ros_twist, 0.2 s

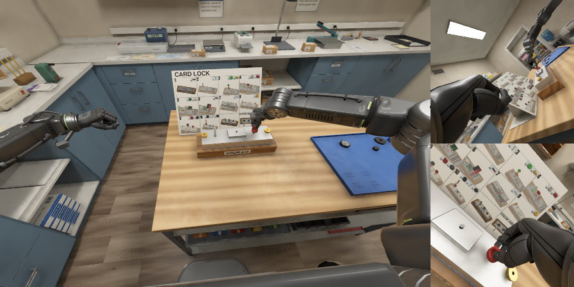R 605 -221 117, 0 0 -100, 100 5 0, 2, tips 13 31 104, 20 47 105, 5 45 105, -9 36 47, -18 35 43. L 597 320 171, 29 -62 -73, -24 69 -68, 0, tips 29 -54 85, 17 -35 54, 4 -34 54, -8 -32 49, -19 -32 46. Base. Head -5 48. Camera 133 -6 550, 66 -6 -75, -9 -100 0

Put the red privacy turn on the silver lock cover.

right_twist: {linear: {x: 0.000, y: 0.010, z: -0.013}, angular: {x: 0.06, y: -0.26, z: 0.39}}
right_gripper: {position: 0.000}
right_thumb: {thumb_x: 0.000, thumb_y: 0.000, thumb_z: 0.000}
right_index: {index_x: 0.000, index_y: 0.000, index_z: 0.000}
right_middle: {middle_x: 0.000, middle_y: 0.000, middle_z: 0.000}
right_ring: {ring_x: 0.000, ring_y: 0.000, ring_z: 0.000}
right_little: {little_x: 0.000, little_y: 0.000, little_z: 0.000}
left_twist: {linear: {x: 0.000, y: 0.000, z: 0.000}, angular: {x: 0.00, y: 0.00, z: 0.00}}
left_gripper: {position: 0.000}
left_thumb: {thumb_x: 0.000, thumb_y: 0.000, thumb_z: 0.000}
left_index: {index_x: 0.000, index_y: 0.000, index_z: 0.000}
left_middle: {middle_x: 0.000, middle_y: 0.000, middle_z: 0.000}
left_ring: {ring_x: 0.000, ring_y: 0.000, ring_z: 0.000}
left_little: {little_x: 0.000, little_y: 0.000, little_z: 0.000}
cmd_vel: {linear: {x: 0.000, y: 0.000}, angular: {z: 0.00}}
head: {pan: 0.00, tilt: 0.00}
